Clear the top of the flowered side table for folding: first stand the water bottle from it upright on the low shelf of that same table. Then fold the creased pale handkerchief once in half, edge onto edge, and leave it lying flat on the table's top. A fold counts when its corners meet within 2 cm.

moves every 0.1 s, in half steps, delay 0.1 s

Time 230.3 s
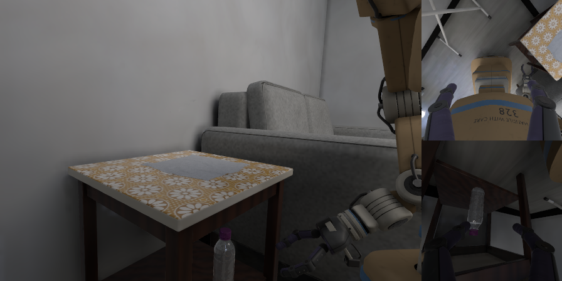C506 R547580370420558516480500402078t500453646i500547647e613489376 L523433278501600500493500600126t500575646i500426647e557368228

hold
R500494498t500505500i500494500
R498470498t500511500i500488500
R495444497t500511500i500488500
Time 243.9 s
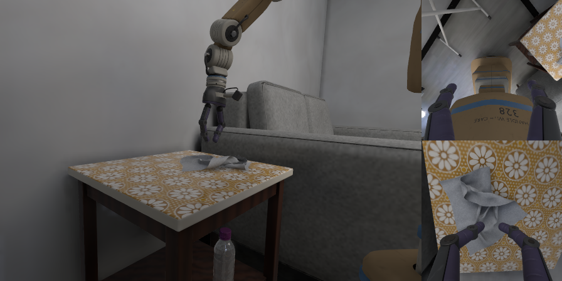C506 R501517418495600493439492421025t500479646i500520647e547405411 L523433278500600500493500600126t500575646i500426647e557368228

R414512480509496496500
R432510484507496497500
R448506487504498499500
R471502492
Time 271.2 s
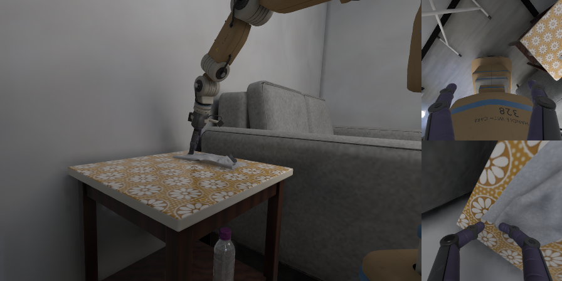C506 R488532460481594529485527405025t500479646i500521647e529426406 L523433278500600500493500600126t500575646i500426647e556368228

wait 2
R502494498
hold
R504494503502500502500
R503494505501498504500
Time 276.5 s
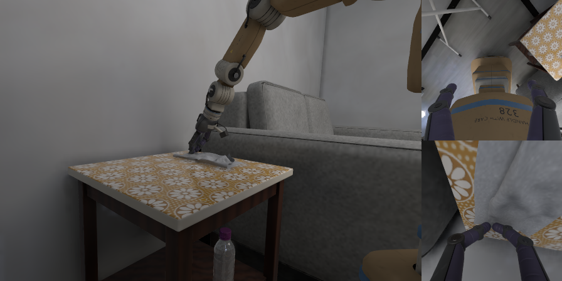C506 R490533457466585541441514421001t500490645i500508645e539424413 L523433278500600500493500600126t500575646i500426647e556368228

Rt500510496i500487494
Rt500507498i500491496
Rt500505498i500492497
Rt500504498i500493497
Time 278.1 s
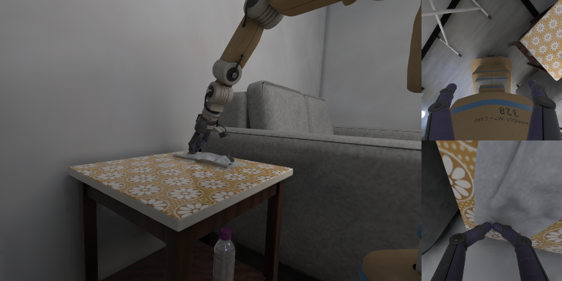C506 R490533457467585541441515421000t500492646i500508647e538424413 L523433278500600500493500600126t500575646i500426647e556368228

R497498493485500511500t500493501i500506500
R499498494485500511500t500493500i500507500
R499498496485500511500t500495500
R500496498485500511500
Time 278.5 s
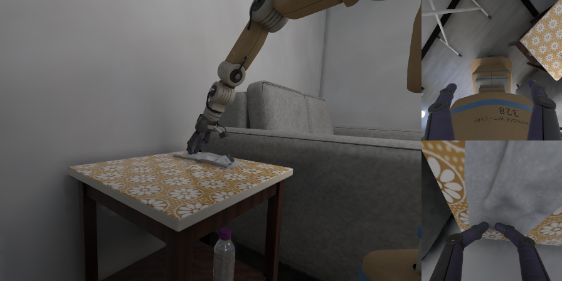C506 R489533456461586533439502421012t500485646i500514647e543425415 L523433278500600500493500600126t500575646i500426647e556368228

hold
hold
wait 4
R505496497
hold
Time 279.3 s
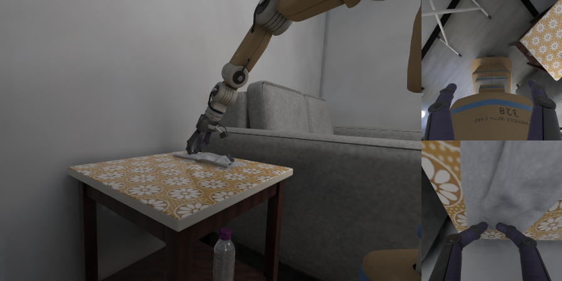C506 R489533456457586528440496420015t500484646i500515647e546427417 L523433278500600500493500600126t500575646i500426647e556368228

hold
R502496498
hold
R502496498505500497500
R500494498517500487500
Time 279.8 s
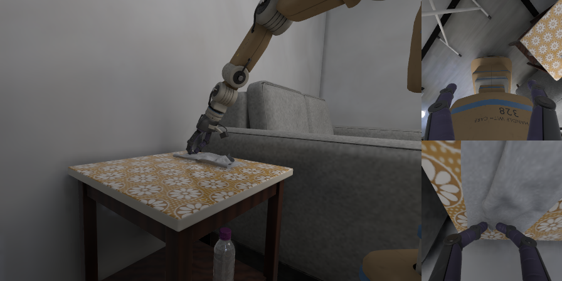C506 R489533456457586529440497420014t500484646i500515647e546427417 L523433278500600500493500600126t500575646i500426647e556368228

R498494498521500486500t500499501
hold
R502496498503500496500
hold
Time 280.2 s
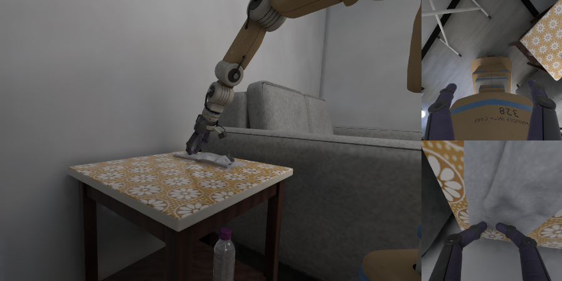C506 R489533456463585537440509421015t500483647i500515646e541425414 L523433278500600500493500600126t500575646i500426647e556368228

Rt500500499
R501496496502500500500t500506499i500496500
R499496494504500499500
R499496494507500495500i500496500
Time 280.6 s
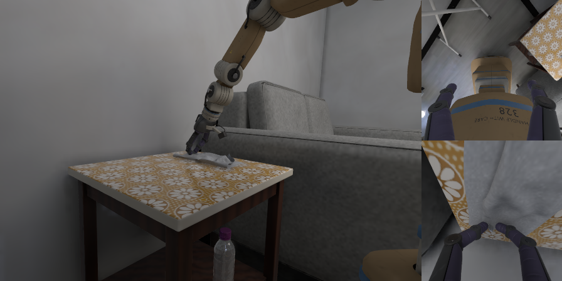C506 R489533456464585538440510421010t500487646i500514646e540425414 L523433278500600500493500600126t500575646i500426647e556368228

R497496493507500495500t500503499i500494498
R497496493505500495500t500509496i500486494
R497494493505500495500t500508497i500488495
Rt500505498i500493497
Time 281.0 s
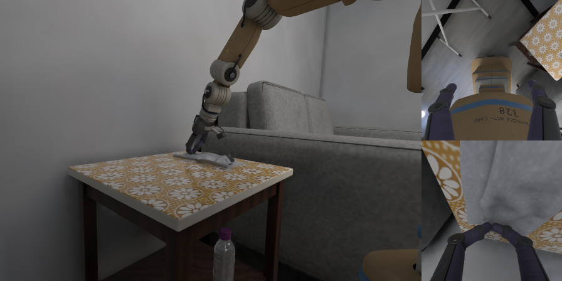C506 R488533455467585542441516421000t500492644i500506644e536425411 L523433278500600500493500600126t500575646i500426647e556368228

R501496496t500504499i500494498
Rt500503499i500495498
Ri500496499
Rt500502499i500497499
Ri500498500
R500494498t500501500
Ri500499500
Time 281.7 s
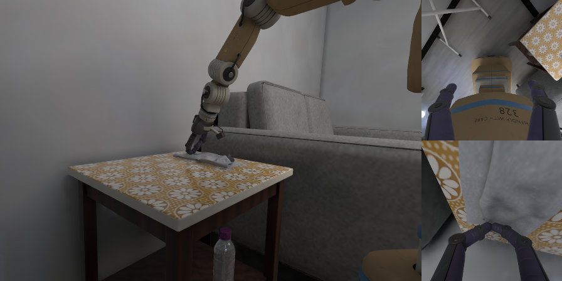C506 R488533454468585542441517421000t500492645i500506645e536425411 L523433278500600500493500600126t500575646i500426647e556368228

R500494500
Ri500498499
Ri500499500
Ri500500501
R502494498
R502490498i500499499
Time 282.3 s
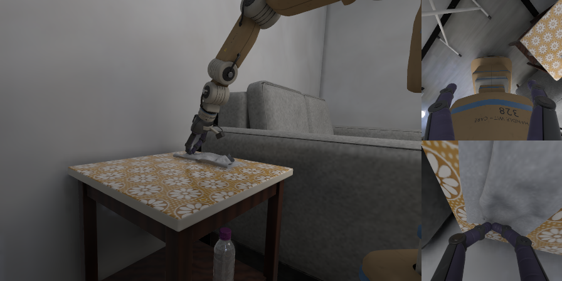C506 R487533454468585542441517421000t500492645i500507646e536424411 L523433278500600500493500600126t500575646i500426647e556368228

R504484499i500498499
R504482501
R504480501
R504480501
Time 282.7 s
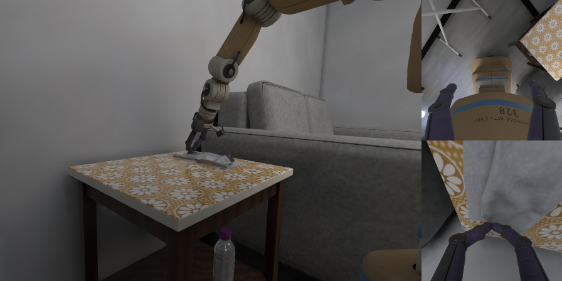C506 R488531455468585542441517421000t500492645i500507646e537423411 L523433278500600500493500600126t500575646i500426647e556368228

R504480501e498490498
Re493494494
R500492498
hold
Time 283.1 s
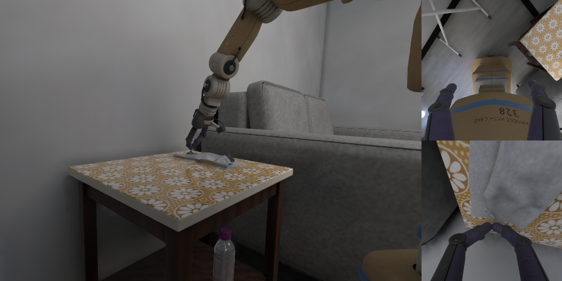C506 R488529455468585542441517421000t500492645i500507646e537420411 L523433278501600500493500600126t500575646i500426647e556368228

hold
R499480496498500498500i500499499
R494468491495502495500t500492501i500508501
R484468480489502492500t500481501i500521501
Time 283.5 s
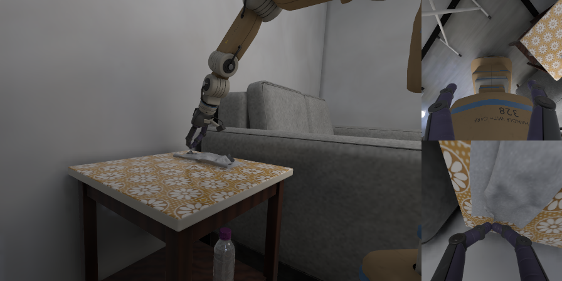C506 R487527454469585541441517421000t500492645i500507646e537420411 L523433278500600500493500600126t500575646i500426647e556368228

R480480477488502489500t500476501i500527501
R480488477488502487500t500480500
R484490480490502490500
R490492488493502494500
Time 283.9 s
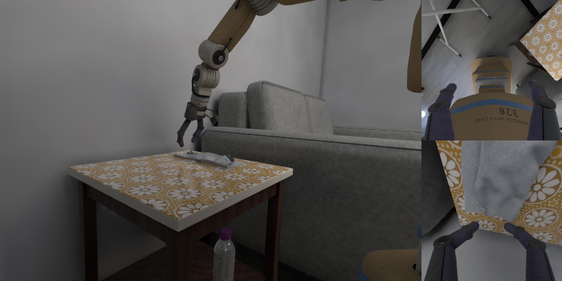C506 R483523450477591534441514421052t500465646i500534647e533417407 L523433278500600500493500600126t500575646i500426647e556368228

hold
hold
hold
R509500506495490503500t500512500i500488500
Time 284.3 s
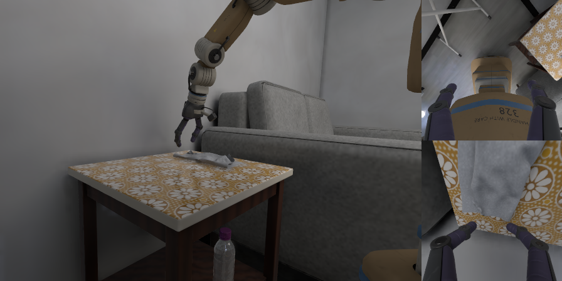C506 R483523449478592533440514421055t500464646i500535647e532417407 L523433278500600500493500600126t500575646i500426647e556368228

R516504513491480504500
R521508519487474505500t500512500i500487500
R520508521483472505500t500512500i500487500
R522510521483470505500t500507498i500490497
